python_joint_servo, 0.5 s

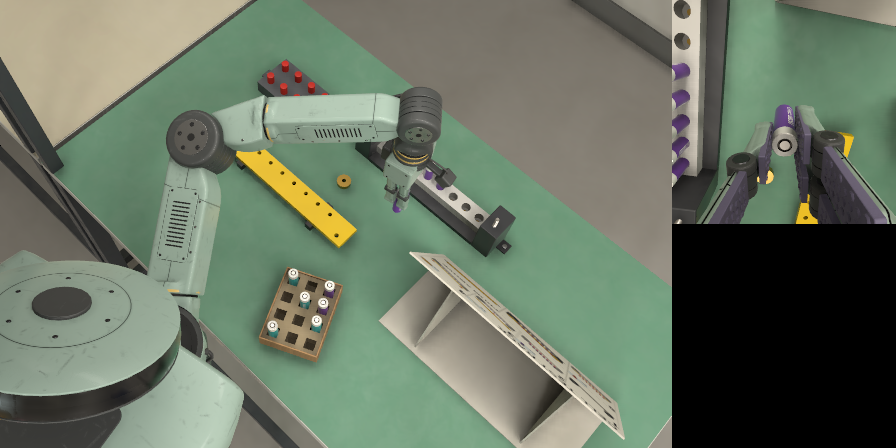R joints -30 109 75 90 70 104 28, 709 -158 156, -2 0 -100, -100 5 2, 16. Torso joints 612. Base. Camera 76 -358 1367, 38 20 -90, 52 -85 3
arm.servo_j([-0.528, 1.895, 1.313, 1.573, 1.219, 1.822, 0.486])
arm.gripper.move(0.016)
torso.move(0.612)
base.move(0.000, 0.000, 0.000)

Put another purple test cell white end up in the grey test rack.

arm.servo_j([-0.172, 1.864, 1.462, 1.031, 1.371, 1.817, 0.850])
arm.gripper.move(0.011)
